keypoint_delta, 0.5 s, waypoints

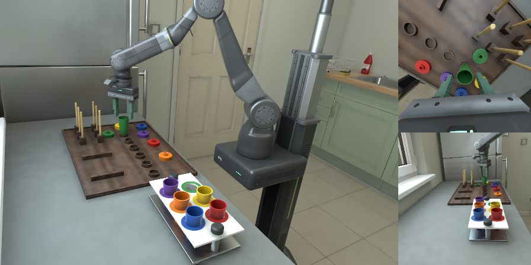R -264 422 1122, 0 100 0, -95 0 31, 56. Base. Camera 523, 4 39 92, 100 -9 0

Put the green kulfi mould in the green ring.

R500517500500500500500499500 B500500500
